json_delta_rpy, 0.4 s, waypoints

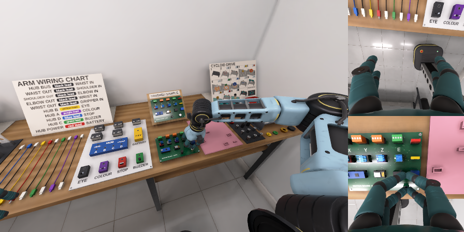R 429 -230 850, 18 -1 -98, -8 -100 -1, 0, tips 19 -6 131, 19 7 131, -19 8 131, -19 -4 129. L 331 361 991, 0 0 -100, 0 -100 0, 112, tips 19 66 131, 19 -66 131, -19 -66 131, -19 66 131. Base. Camera 130 -28 1304, 72 -27 -63, -35 -94 0

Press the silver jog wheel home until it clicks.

{"right": {"position": {"x": -0.6, "y": -1.4, "z": 3.1}, "rotation": {"roll": -0.2, "pitch": 0.1, "yaw": 0.0}, "thumb": {"thumb_x": 0.0, "thumb_y": 2.4, "thumb_z": -1.0}, "index": {"index_x": 0.0, "index_y": -4.1, "index_z": -1.9}, "middle": {"middle_x": 0.0, "middle_y": -4.9, "middle_z": -1.9}, "ring": {"ring_x": 0.0, "ring_y": 1.7, "ring_z": 0.4}}, "left": {"position": {"x": 2.0, "y": -1.0, "z": -0.4}, "rotation": {"roll": 0.1, "pitch": 0.2, "yaw": 0.0}}}
